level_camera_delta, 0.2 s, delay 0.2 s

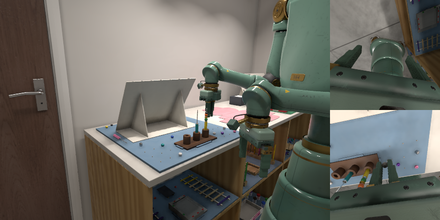R 219 234 917, -1 100 1, 76 0 65, 14. L 272 294 546, 0 100 0, -10 0 100, 110. Base. Camera 1142, 0 23 97, 100 0 0

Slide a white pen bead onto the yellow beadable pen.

R484432461499485499497 L500500500 B500500500
